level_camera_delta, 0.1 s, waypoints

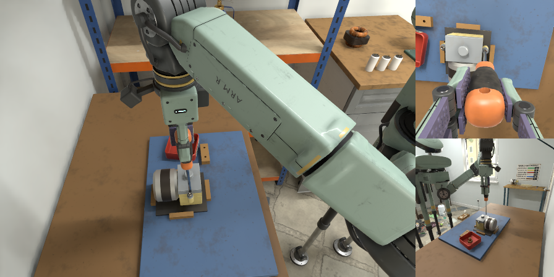R -46 373 335, 0 100 0, 17 0 -98, 31. Camera 632, 0 73 69, 100 0 0

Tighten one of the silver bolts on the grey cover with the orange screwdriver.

R502500499500467500489
